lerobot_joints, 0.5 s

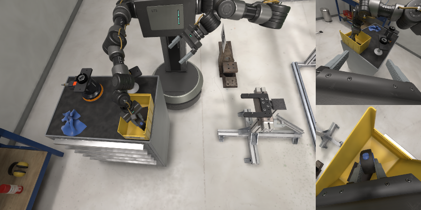R joints 103 -2 -132 34 -53 44 -89, 752 -117 862, 18 23 -96, 78 -63 0, 32. L joints 106 49 -71 136 -53 -4 -52, 464 86 1079, 43 -75 -50, -87 -50 0, 110. Torso joints 587. Camera 1118 170 1772, -45 -18 -87, -11 98 -15
{"right_j1.pos": 102.9, "right_j2.pos": -1.6, "right_j3.pos": -132.1, "right_j4.pos": 34.1, "right_j5.pos": -52.5, "right_j6.pos": 44.2, "right_j7.pos": -88.9, "right_grip.pos": 29, "left_j1.pos": 106.3, "left_j2.pos": 48.5, "left_j3.pos": -71.0, "left_j4.pos": 135.9, "left_j5.pos": -53.0, "left_j6.pos": -4.1, "left_j7.pos": -52.0, "left_grip.pos": 100, "t1.pos": 587.3}

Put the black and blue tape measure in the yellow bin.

{"right_j1.pos": 101.5, "right_j2.pos": -1.9, "right_j3.pos": -132.4, "right_j4.pos": 33.4, "right_j5.pos": -51.5, "right_j6.pos": 43.7, "right_j7.pos": -88.7, "right_grip.pos": 42, "left_j1.pos": 106.2, "left_j2.pos": 48.5, "left_j3.pos": -71.0, "left_j4.pos": 135.9, "left_j5.pos": -53.0, "left_j6.pos": -4.1, "left_j7.pos": -52.0, "left_grip.pos": 100, "t1.pos": 587.4}
